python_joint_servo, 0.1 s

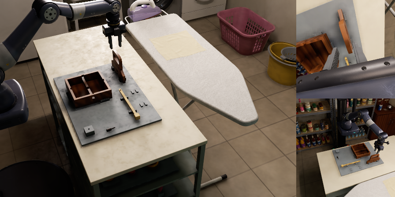R joints -12 62 36 -1 83 -78, 684 124 205, -1 -2 -100, 100 -1 0, 38. Torso joints 570. Base. Camera 175 -1435 1198, 31 70 -64, 91 -42 -2
arm.servo_j([-0.201, 1.081, 0.621, -0.017, 1.447, -1.360])
arm.gripper.move(0.038)
torso.move(0.570)
base.move(0.000, 0.000, 0.000)

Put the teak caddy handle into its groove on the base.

arm.servo_j([-0.198, 1.101, 0.618, -0.003, 1.423, -1.369])
